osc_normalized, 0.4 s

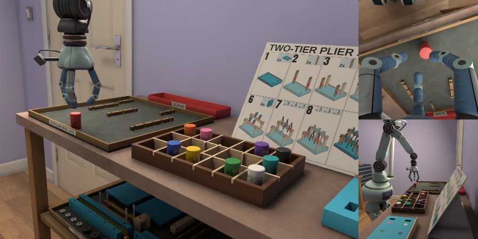R 268 177 89, 0 -1 -100, 50 87 -1, 46, tips 0 -30 146, 27 16 146, -27 15 147. Base. Camera 84 -712 280, 48 84 -26, 87 -49 4

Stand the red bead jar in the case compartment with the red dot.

[-0.025, 0.083, -0.144, 0.000, 0.000, 0.000, 0.36, 0.000, 0.000, 0.000, 0.000, 0.000, 0.000, 0.000, 0.000, 0.000, 0.000, 0.000, 0.000]
